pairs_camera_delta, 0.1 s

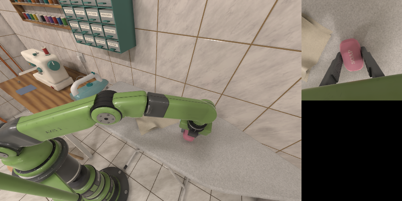R 184 152 533, 10 51 85, 93 25 -26, 51. Camera 1390, 0 -72 -70

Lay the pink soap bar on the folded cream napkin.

position x=-18 y=-20 z=-2 rotation rx=+0.0 ry=+5.8 rz=+5.7 grip=-10
